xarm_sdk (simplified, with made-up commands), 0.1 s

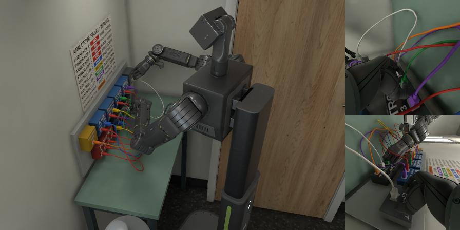R 674 -221 1066, 70 28 -66, -37 93 1, 9, tips 14 24 90, 14 55 91, 6 37 62, -8 34 55, -18 33 49. L 600 -70 931, 67 30 -68, -32 94 10, 12, tips 14 -22 91, 14 -56 92, 5 -36 62, -8 -33 56, -17 -33 50. Base. Camera -384 962 1975, 45 -66 -60, -83 -56 0
right.set_servo_cartesian([674.0, -220.8, 1066.1, 179.4, 48.8, -158.7])
right.set_gripper_position(100)
right.move_thumb(14.4, 23.9, 90.2)
right.move_index(14.5, 55.1, 91.5)
right.move_middle(5.7, 36.9, 62.0)
right.move_ring(-8.1, 34.1, 55.2)
right.move_little(-18.3, 33.0, 49.4)
left.set_servo_cartesian([599.8, -69.9, 931.0, 171.6, 46.5, -167.3])
left.set_gripper_position(124)
left.move_thumb(13.9, -21.6, 91.5)
left.move_index(14.3, -55.8, 92.1)
left.move_middle(5.1, -36.1, 62.3)
left.move_ring(-7.9, -33.4, 55.6)
left.move_little(-17.4, -33.2, 50.4)
base.move(0.0, 0.0, 0.0)

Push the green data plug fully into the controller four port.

right.set_servo_cartesian([673.7, -221.1, 1066.2, 179.3, 48.8, -158.7])
right.set_gripper_position(94)
right.move_thumb(14.7, 24.0, 90.1)
right.move_index(14.8, 54.6, 91.4)
right.move_middle(5.7, 36.8, 61.7)
right.move_ring(-8.2, 34.0, 55.2)
right.move_little(-18.1, 33.1, 49.1)
left.set_servo_cartesian([586.5, -56.2, 945.1, 172.5, 46.7, -163.6])
left.set_gripper_position(90)
left.move_thumb(13.9, -24.6, 90.5)
left.move_index(14.3, -54.7, 92.1)
left.move_middle(5.0, -36.0, 62.4)
left.move_ring(-8.0, -33.7, 54.8)
left.move_little(-17.2, -33.2, 50.5)
